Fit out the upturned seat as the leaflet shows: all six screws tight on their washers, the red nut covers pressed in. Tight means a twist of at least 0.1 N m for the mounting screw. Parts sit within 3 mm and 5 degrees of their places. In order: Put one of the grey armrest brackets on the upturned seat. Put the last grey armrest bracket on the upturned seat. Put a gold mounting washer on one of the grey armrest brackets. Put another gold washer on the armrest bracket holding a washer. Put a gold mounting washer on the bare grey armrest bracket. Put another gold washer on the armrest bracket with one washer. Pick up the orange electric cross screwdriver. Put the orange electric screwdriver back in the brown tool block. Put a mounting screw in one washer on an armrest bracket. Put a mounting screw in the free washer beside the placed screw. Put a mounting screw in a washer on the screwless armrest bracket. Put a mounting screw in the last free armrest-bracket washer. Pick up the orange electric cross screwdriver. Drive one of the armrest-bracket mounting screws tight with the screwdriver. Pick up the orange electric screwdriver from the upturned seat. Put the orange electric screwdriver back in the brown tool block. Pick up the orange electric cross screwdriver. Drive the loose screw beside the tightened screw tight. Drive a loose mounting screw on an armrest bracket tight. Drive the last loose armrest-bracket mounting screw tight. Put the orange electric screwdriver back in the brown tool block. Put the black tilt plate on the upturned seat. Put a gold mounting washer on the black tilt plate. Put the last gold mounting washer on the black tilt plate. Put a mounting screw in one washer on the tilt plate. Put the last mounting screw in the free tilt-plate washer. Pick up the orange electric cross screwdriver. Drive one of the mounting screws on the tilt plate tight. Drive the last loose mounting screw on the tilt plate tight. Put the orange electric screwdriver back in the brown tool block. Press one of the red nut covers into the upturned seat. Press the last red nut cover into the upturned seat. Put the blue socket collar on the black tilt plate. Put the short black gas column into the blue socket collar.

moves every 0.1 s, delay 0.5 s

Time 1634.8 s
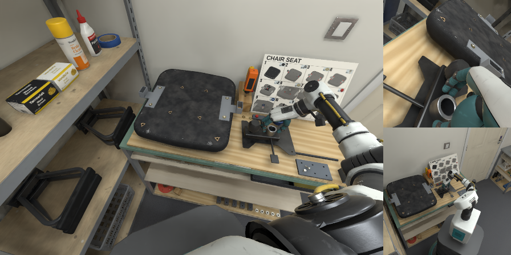C551 R592651362497600499402497520050t515514624i523579625m506579625r490541564l478539559e603590283 E480550

R489473501500499499500m499499500
R482478503500498499500
R479486504500497499500
R479493504500498499500
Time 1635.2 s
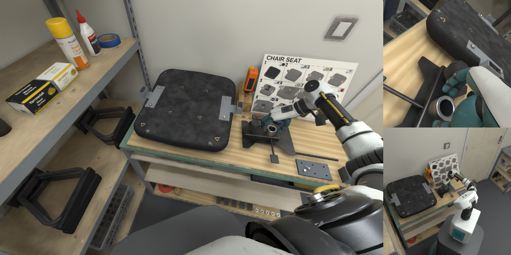C551 R591649361499600500402499520050t515514624i523579625m507580625r490540566l479539559e605588281 E480550

R483496504500498499500
R488497503
hold
hold
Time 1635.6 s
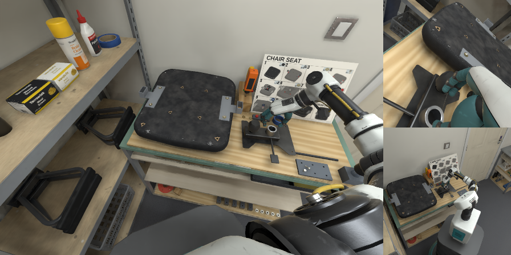C551 R588640362501600500402501518050t515514624i523579625m506580625r490540566l479539559e608583281 E480550

hold
Ri500502500
Rt500490501i500513499m500506500r500500503l500500501
Rt498474498i499528495m500520498r499505523l501499511
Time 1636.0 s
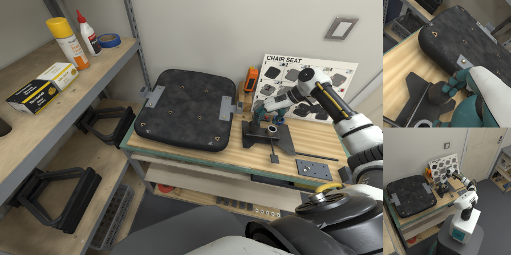C551 R581638364502600500401502515050t515514624i523579625m506580625r490540566l479539559e605587283 E480550

Rt499461491i498538489m499538491r497536546l498513536
Rt501460482i498534485m498543484r494575540l493552542
Rt500475485m498530486r499577518l487582515
Rt500487489i499513491r501559492l493569492
Rt500493493m500505496
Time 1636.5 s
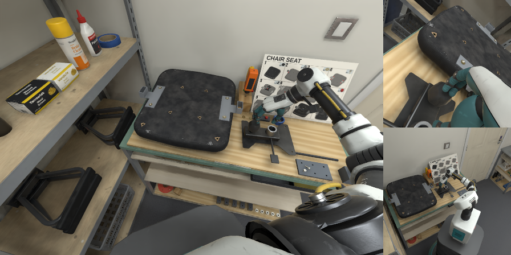C551 R581638364502600500401502515054t515512625i523582625m506581625r490540566l479539560e604587283 E480550

Rl502510491
Ri500501500m500501499l501504496
Rt501503504i501495505m500498502r500495503
Rt501510510i502488511m501491508r499463511l501486511
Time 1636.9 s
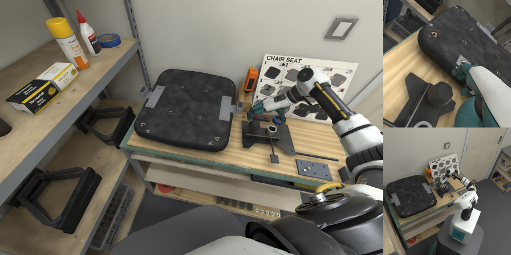C551 R581638364502600500401502515096t515471613i521623611m504625612r485605615l472586606e604587283 E480550

Rt500517514i503483514m502487512r500423494l505446517
Rt500519512i502480512m502480514r502420466l508422494
Rt502515507i501489506m501483510r504449455l507434463
Rt500508503i500492503r502483469l505468458
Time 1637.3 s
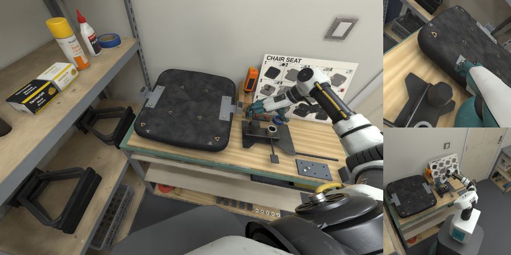C551 R581638364502600500401502515096t515464606i521630607m504630608r488631605l470623586e604587283 E480550

Rr501497489l502494478
Ri500498501r500500494l501499494
Rr500501497l500500498
Rr500500498l500500498
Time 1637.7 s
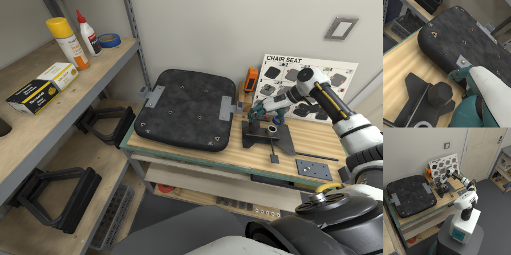C551 R581638364502600500401502516096t515482621i524610622m506614622r489547590l476555596e604587283 E480550

R498500499r500500499
R497502499501499502500l500501499
R496504499501499503500r500500499
R497504499500500503500
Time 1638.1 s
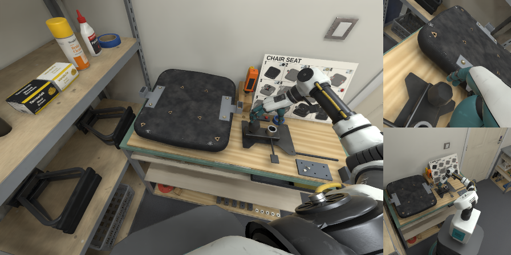C551 R581638364502600500401502516096t515488623i524606624m506606625r490540568l479538562e604587283 E480550

R496504500500500503500
R496503500501500503500
R496503499501500503500
R497503499500500503500
R497503499500500503500
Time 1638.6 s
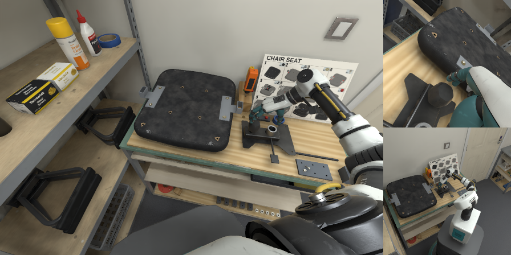C551 R580639364500600501401500515096t515487623i524606624m506606625r490541567l479539560e604588283 E480550

R496504499500500503500
R496504499501500503500
R497503499
R498501498500500501500
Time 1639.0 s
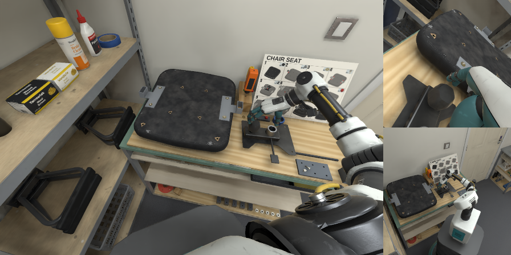C551 R579641364495600501401495515096t515487623i524606624m506606625r490540566l479539560e603589283 E480550

hold
R499498499
hold
hold
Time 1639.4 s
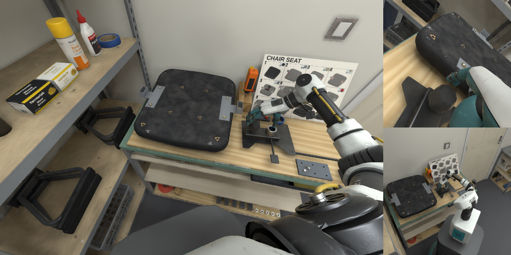C551 R577644365491600501402491515096t515487623i524606624m506606625r490540566l479539560e602591284 E480550

hold
hold
hold
hold
hold
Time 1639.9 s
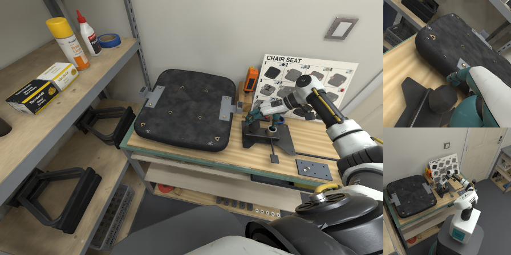C551 R577644365490599501402490515096t515487623i524606624m506606625r490540566l479539560e602591284 E480550

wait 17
R499499500
R499501501
R499503501
R499504500
R500504500
R500504499
R499504499
R499504499
R499504499
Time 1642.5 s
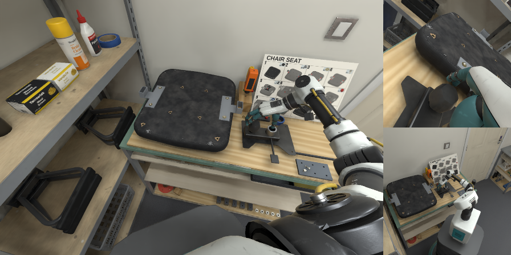C551 R577646365490599501402490515096t515487623i524606624m506606625r490540566l479539560e601593284 E480550

R500505499
R500505498
hold
Ri500498501
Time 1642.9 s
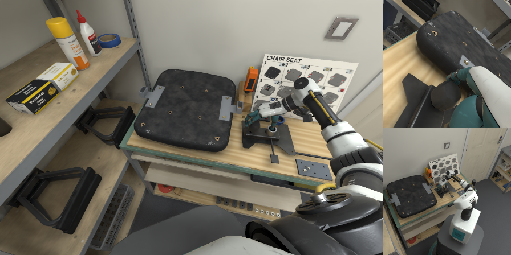C551 R577648365490599501402490515096t515487623i524606624m506606625r490540566l479539560e600594285 E480550

R499499499
Ri500496501
Ri500495502
hold
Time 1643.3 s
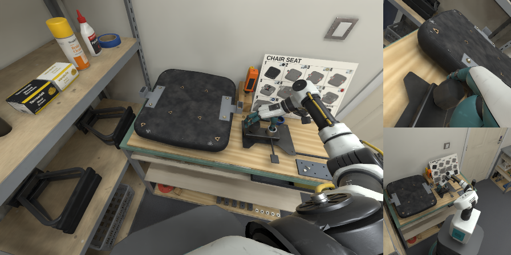C551 R577650365490599501402490515096t515487623i524608623m506606625r490540566l479539560e599595285 E480550

R500499499t500511502i500495502m500495500
Ri500497501
Rm500495500
Rt500502501i499498501m500495500
Rm500495500
Rm500495500
Rt500513502i500492503r500500499l500500499
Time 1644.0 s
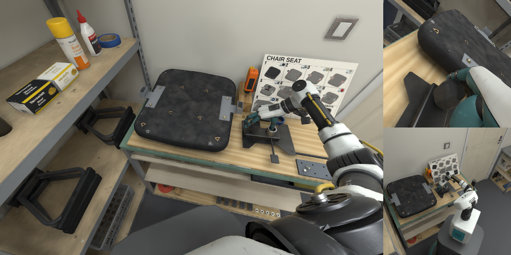C550 R578645371489599501402489514096t515489623i524608624m506605625r490540566l479539560e600590291 E480550

Rt500527502i499485504m500489500r500500497l500500497
Rt501540500i499479506m500482500l501500497
Rm500481499r500500497
Rt501538499i499480505m500480499r500500497l501501497
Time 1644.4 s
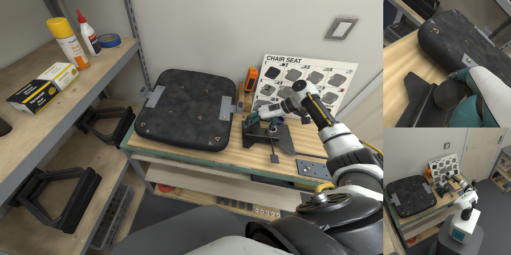C550 R579645371489599501402489514096t515493624i524609623m506599625r490540566l479539560e600590291 E480550

Ri498479505
Rt500538499r500500497
Rm501482499r500500497l500500498
hold
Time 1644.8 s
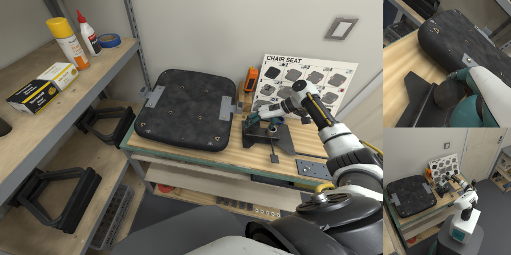C551 R578650365490599501402490515091t516496625i524607624m506598625r490540564l479539557e599596285 E480550

Rr500501497l500500498
hold
Rm501481499l500501498
hold
Rr499501499
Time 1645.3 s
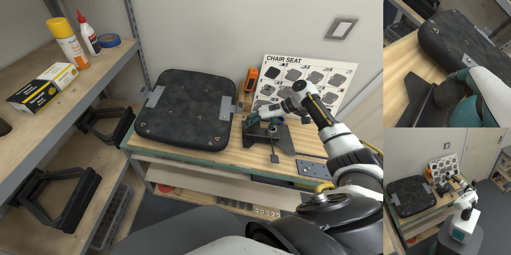C551 R578650365490599501402489515091t516496625i524606624m505598625r490540560l479540554e599596285 E480550

R499499499
R499498499
R499496499
R499495499
R499493499
R499491499
R498489499
R498488498
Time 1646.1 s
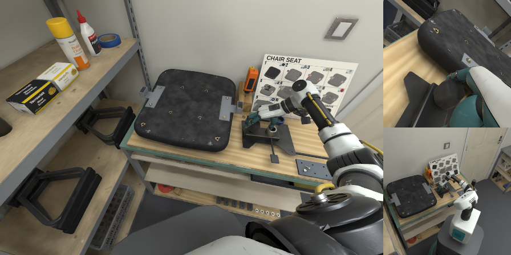C551 R578650365490599501402490515091t516496625i524606624m506598625r490542556l478541551e599595285 E480550

R499489498
R499490498
R499489499
hold
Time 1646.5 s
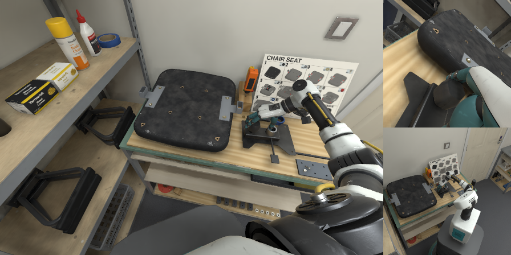C551 R577650365490599501402490515091t516496625i525606624m506598626r490542556l478541551e599595284 E480550

R500492498
R500494498500500498500i497483504r500501499
hold
R499494498
